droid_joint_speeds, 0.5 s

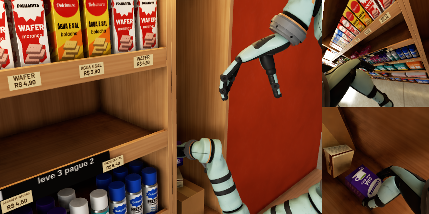R joints 43 16 29 110 124 98 73, 492 -528 252, 10 -96 -26, 99 12 -10, 56, tips 13 6 104, 17 74 105, 3 74 105. L joints 153 18 -71 24 160 -151 105, 341 -45 596, 0 0 -100, -100 0 0, 81, tips 13 10 103, 18 -89 104, 3 -89 105. Torso joints 459. Camera 482 565 765, 5 -95 -31, -100 -4 -2

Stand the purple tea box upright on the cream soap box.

[-0.03, -0.01, 0.01, -0.03, 0.04, -0.08, 0.05, 0.49, 0.000, 0.000, 0.000, 0.000, 0.000, 0.000, 0.000, 0.000, 0.000, 0.00, 0.00, 0.00, 0.00, 0.00, 0.00, 0.00, 0.00, 0.000, 0.000, 0.000, 0.000, 0.000, 0.000, 0.000, 0.000, 0.000, 0.000]
